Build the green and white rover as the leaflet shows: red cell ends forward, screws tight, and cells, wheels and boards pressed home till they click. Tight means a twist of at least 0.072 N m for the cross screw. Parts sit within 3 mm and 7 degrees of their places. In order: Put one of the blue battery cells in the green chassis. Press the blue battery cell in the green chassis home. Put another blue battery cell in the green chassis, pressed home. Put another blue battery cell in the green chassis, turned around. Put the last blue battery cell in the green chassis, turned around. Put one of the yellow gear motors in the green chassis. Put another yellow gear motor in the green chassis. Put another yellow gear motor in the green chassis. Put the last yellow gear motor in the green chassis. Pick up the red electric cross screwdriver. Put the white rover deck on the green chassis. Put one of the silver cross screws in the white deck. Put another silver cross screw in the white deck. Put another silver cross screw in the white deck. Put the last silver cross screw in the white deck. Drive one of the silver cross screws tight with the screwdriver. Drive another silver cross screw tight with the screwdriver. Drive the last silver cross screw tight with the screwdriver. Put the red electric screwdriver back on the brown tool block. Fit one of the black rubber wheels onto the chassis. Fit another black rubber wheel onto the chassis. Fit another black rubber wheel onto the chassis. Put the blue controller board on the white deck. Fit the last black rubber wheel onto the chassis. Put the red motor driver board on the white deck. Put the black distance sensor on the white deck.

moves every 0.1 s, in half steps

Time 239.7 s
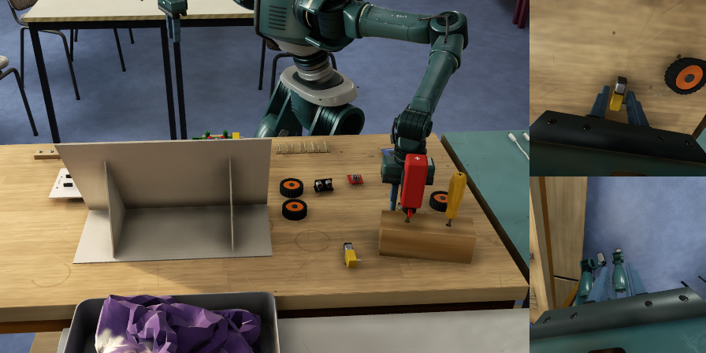C533 R430665698500600500450500587030e415633769 L578709535500600500600500491030e608625597

hold
L500502500
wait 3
L500500500500500500493
hold
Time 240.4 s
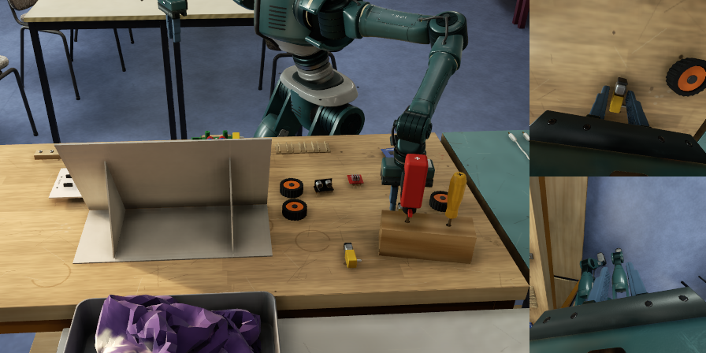C533 R430665698500600500450500587030e415633769 L578710535500600500600500491029e608625597

hold
L500500500500500500493
hold
L500500500500500500493
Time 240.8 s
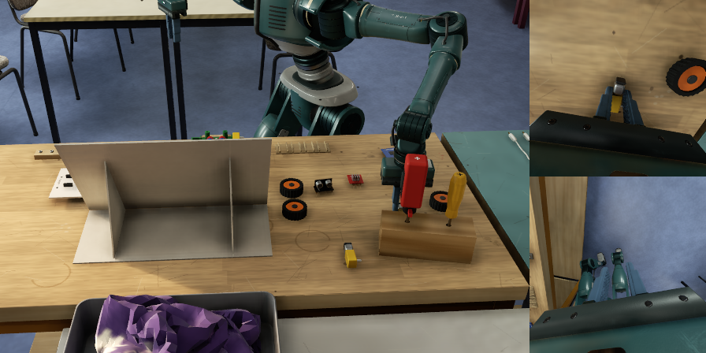C533 R430665698500600500450500587030e415633769 L578710535500600500600500491018e608625597

hold
L500500500500500500493
L500500500500500500504
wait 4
L500492502
L500484502
L500470502
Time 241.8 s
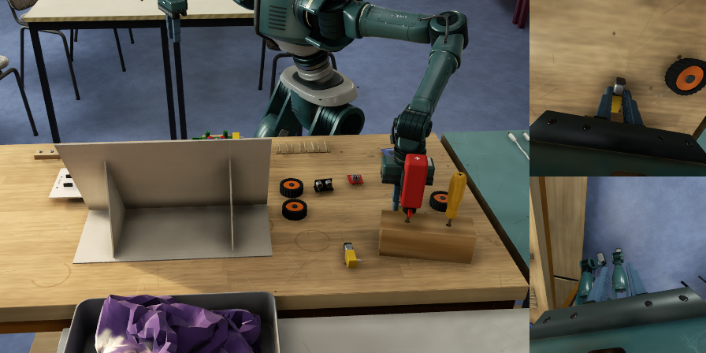C533 R430665698500600500450500587030e415633769 L578708535500600500600500491018e608625598

L497458506e510498514
L488446512e511496516
L476440520e511492516
L458436533e509488516
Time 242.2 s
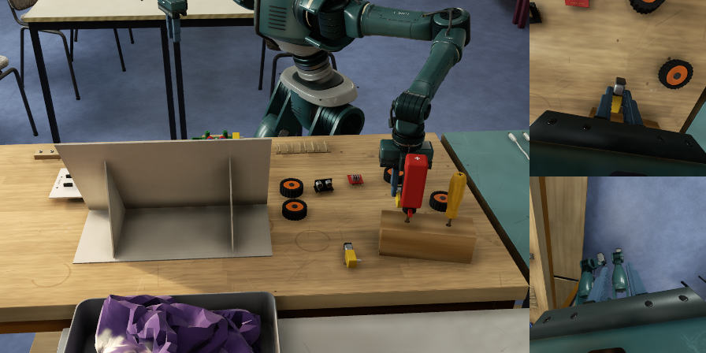C533 R430665698500600500450500587030e415633769 L575698537500600500600500491018e611623601

L442438542e506490511
L427448548502498498500e500494502
L417460544e492496488
L411480541502496500500e486502477
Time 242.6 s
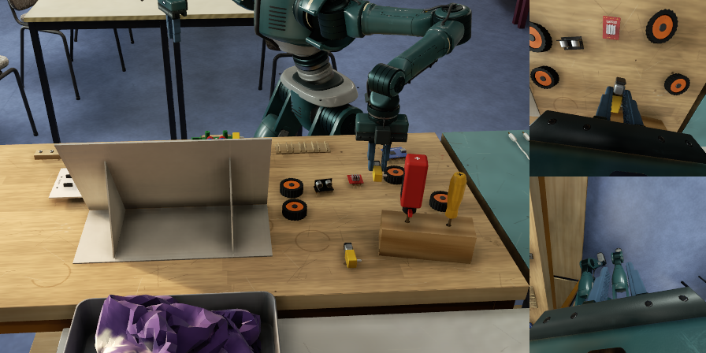C533 R430665698500600500450500587030e415633769 L561687546501600500600499492018e611622602

L406488540e479506468
L406496538502496500500
L404498536500494500500
L402500536
